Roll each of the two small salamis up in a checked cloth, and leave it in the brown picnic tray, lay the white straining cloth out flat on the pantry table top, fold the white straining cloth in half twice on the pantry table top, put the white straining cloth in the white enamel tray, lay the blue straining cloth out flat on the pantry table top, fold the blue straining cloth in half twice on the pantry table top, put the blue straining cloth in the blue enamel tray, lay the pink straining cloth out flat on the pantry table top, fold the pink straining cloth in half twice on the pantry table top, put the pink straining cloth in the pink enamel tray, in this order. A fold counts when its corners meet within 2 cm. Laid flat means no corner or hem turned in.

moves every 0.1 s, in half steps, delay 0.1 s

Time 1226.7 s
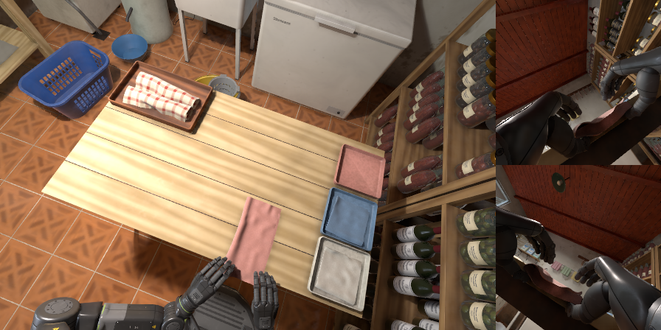C567 R527712239495531595498405531048t515513624i521576625m504576625r488577622l473579609e597685165 L504712247567532567476595478044t515483624i521424625m504423625r487423622l473422609e392693215

Rt500504500
Rt500503500
Rt500501500
hold
Rt499501500
Rt499505500i500495500m500495500r500494500l500495500 Lt500494500i500504500m500505500r500506500l500504500
hold
R500500500t500505500m500495500l500495500 L500500500i500504500r500506500l500504500
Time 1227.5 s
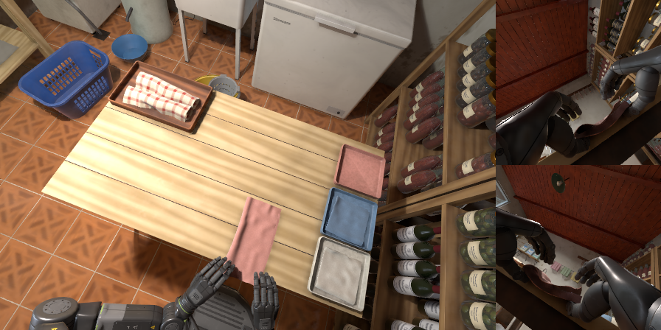C567 R527711239496531595498405531043t515517624i521575625m504575625r488576622l473578609e597684165 L504711246567532567476595479042t515482624i521424625m504424625r487424622l473422609e392692216

Rt500505500i500495500m500495500r500494500l500495500 L499500499t500496500i500504500m500505500r500506500l500504500
R501500499t500505500m500495500r500494500l500495500 Lt500496500r500506500l500504500
Rt500505500i500496500m500495500r500494500l500495500 Li500503500m500505500r500506500l500505500
R500500500t499506500i500495500m500495500r500494500l500495500 L500500500t500496500i500503500m500505500r500506500l500505500
R499500499t499506499m500495500r500494500l500495500 L499500499t500496500i500503500m500505500r500506500l500505500
